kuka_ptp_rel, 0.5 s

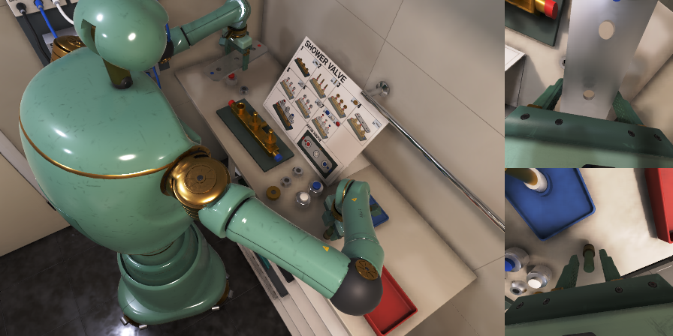R joints 106 82 -126 114 -122 76 -137, 364 -429 851, 0 0 -100, -50 -87 0, 38. L joints 66 18 -34 59 89 -134 -112, 615 251 908, 0 0 -100, 0 100 0, 84. Torso joints 318. Base. Camera -110 -510 1762, 42 36 -84, 71 -70 6

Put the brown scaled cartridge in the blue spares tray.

R: PTP_REL {A1 2.82, A2 1.97, A3 2.08, A4 1.99, A5 -0.54, A6 5.92, A7 -2.86}
L: GRIP(73.4)
